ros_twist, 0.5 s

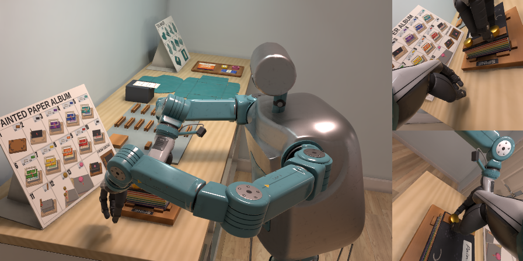R 493 114 86, 0 0 -100, 56 83 0, 8, tips 11 31 124, 17 63 125, 7 45 70. L 614 197 48, 0 0 -100, -36 93 0, 10, tips 15 -34 125, 21 -59 125, 4 -59 125. Base. Camera 641 1315 717, -18 -92 -35, -98 16 9

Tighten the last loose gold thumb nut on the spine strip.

right_twist: {linear: {x: 0.000, y: 0.000, z: 0.000}, angular: {x: 0.00, y: 0.00, z: 0.00}}
right_gripper: {position: 0.015}
right_thumb: {thumb_x: -0.018, thumb_y: -0.036, thumb_z: 0.008}
right_index: {index_x: 0.006, index_y: 0.034, index_z: 0.009}
right_middle: {middle_x: 0.000, middle_y: 0.000, middle_z: 0.000}
left_twist: {linear: {x: 0.000, y: 0.000, z: 0.000}, angular: {x: 0.00, y: 0.00, z: 0.00}}
left_gripper: {position: 0.010}
left_thumb: {thumb_x: 0.000, thumb_y: 0.000, thumb_z: 0.000}
left_index: {index_x: 0.000, index_y: 0.000, index_z: 0.000}
left_middle: {middle_x: 0.000, middle_y: 0.000, middle_z: 0.000}
cmd_vel: {linear: {x: 0.000, y: 0.000}, angular: {z: 0.000}}
